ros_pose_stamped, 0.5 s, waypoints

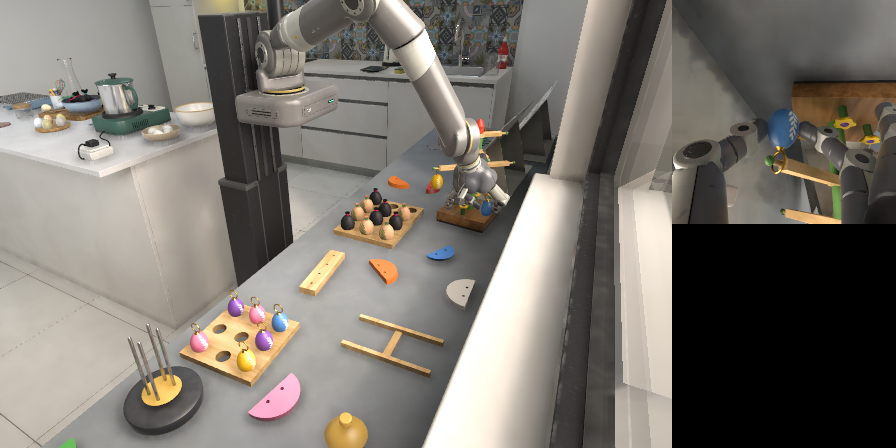R 656 112 902, 22 50 -84, -96 28 -9, 32, tips 0 -29 176, 30 105 171, 0 26 178, -30 105 171. Base. Camera 840 -1044 1451, -45 76 -48, 87 49 -3
pose: {position: {x: 0.6563, y: 0.1118, z: 0.9017}, orientation: {x: -0.583, y: 0.760, z: 0.136, w: 0.252}}
gripper: {position: 0.0318}
thumb: {thumb_x: 0.0000, thumb_y: -0.0294, thumb_z: 0.1755}
index: {index_x: 0.0303, index_y: 0.1055, index_z: 0.1710}
middle: {middle_x: 0.0000, middle_y: 0.0257, middle_z: 0.1778}
ring: {ring_x: -0.0303, ring_y: 0.1054, ring_z: 0.1708}
base: {forward: 0.0000, left: 0.0000, turn_left: 0.000}

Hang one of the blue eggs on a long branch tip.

pose: {position: {x: 0.6566, y: 0.1119, z: 0.8974}, orientation: {x: -0.584, y: 0.760, z: 0.136, w: 0.252}}
gripper: {position: 0.0319}
thumb: {thumb_x: 0.0000, thumb_y: -0.0304, thumb_z: 0.1755}
index: {index_x: 0.0303, index_y: 0.1069, index_z: 0.1697}
middle: {middle_x: 0.0000, middle_y: 0.0267, middle_z: 0.1778}
ring: {ring_x: -0.0303, ring_y: 0.1051, ring_z: 0.1709}
base: {forward: 0.0002, left: 0.0000, turn_left: 0.000}
